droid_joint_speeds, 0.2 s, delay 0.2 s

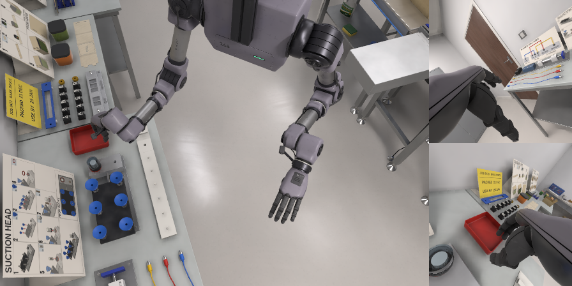R joints 6 8 94 -31 -105 107, 409 -441 128, 13 -8 -99, -39 -92 2, 40, tips 15 19 125, 23 74 126, 5 74 126, -11 40 67, -27 37 59. L joints -30 12 134 -2 -37 14, 399 300 221, 50 0 -87, -87 0 -50, 96, tips 15 12 123, 26 -105 124, 5 -106 125, -16 -106 122, -40 -102 103. Torso joints 617. Base. Camera 847 281 1306, -45 -22 -87, -46 89 1

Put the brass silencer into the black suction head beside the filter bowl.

[-0.53, 0.19, 0.47, 0.17, 0.32, -0.40, 0.59, 0.000, 0.000, 0.000, 0.000, 0.000, 0.000, 0.000, 0.000, 0.000, 0.000, 0.000, 0.000, 0.000, 0.000, 0.000, 0.01, 0.01, 0.00, 0.00, 0.00, 0.01, 0.00, 0.000, 0.000, 0.000, 0.000, 0.000, 0.000, 0.000, 0.000, 0.000, 0.000, 0.000, 0.000, 0.000, 0.000, 0.000, 0.000, 0.000, 0.000, 0.00]
